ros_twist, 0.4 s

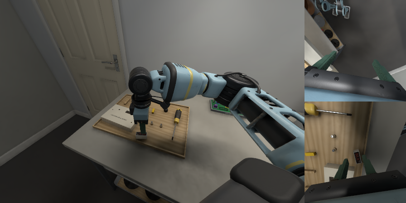R 489 -126 80, -1 0 -100, -89 45 0, 41. L 362 353 210, 0 0 -100, 0 100 0, 110. Base. Head -25 36. Camera 212 -36 421, 73 -34 -59, -42 -91 0

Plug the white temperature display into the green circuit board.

right_twist: {linear: {x: 0.000, y: 0.032, z: -0.015}, angular: {x: 0.01, y: 0.00, z: 0.01}}
right_gripper: {position: 0.041}
left_twist: {linear: {x: 0.000, y: 0.000, z: 0.000}, angular: {x: 0.00, y: 0.00, z: 0.00}}
left_gripper: {position: 0.110}
cmd_vel: {linear: {x: 0.000, y: 0.000}, angular: {z: 0.000}}
head: {pan: 0.00, tilt: 0.00}
